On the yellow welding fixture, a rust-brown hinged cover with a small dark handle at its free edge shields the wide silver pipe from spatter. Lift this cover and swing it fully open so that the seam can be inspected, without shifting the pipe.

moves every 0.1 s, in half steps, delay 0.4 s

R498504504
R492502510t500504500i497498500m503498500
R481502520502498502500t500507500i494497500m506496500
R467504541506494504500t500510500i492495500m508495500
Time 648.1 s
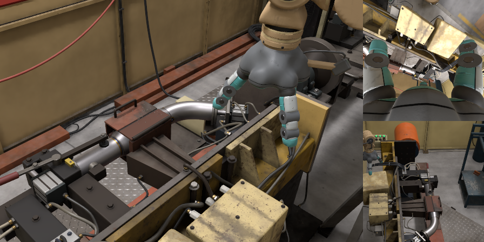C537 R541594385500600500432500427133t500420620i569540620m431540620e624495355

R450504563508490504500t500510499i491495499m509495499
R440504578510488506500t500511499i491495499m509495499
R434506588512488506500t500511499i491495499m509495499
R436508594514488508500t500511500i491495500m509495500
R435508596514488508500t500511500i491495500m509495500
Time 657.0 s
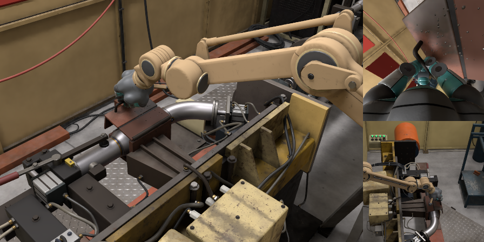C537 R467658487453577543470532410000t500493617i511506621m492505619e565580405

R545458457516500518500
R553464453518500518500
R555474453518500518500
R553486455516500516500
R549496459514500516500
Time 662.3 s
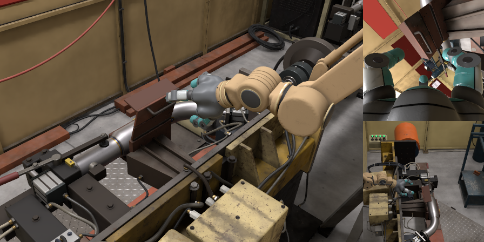C537 R510633447438553557461542418080t500450619i544525619m456525620e595535378

done
